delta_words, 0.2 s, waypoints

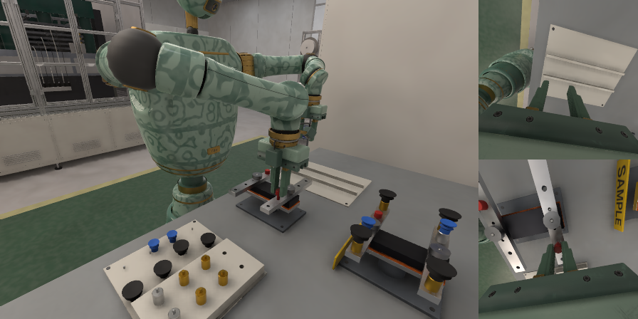R 104 281 493, 1 100 0, 73 0 -69, 14. L 256 243 831, 0 100 0, 73 0 -69, 37. Base. Camera 393, 1 38 92, 100 -2 0

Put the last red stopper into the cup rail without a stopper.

R down 8 tipaway 0 close 6 L right 0 B500500500
